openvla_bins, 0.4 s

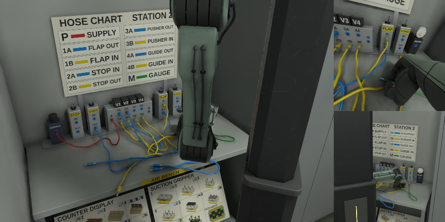R 53 111 1371, -42 81 42, 1 -46 89, 0, tips 22 43 129, 24 70 131, 8 52 87, -13 48 78. Base. Camera 733, 0 -89 -46

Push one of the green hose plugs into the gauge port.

128 129 129 128 128 128 0 131 142 118 132 115 117 128 128 123 128 129 124 128 128 128
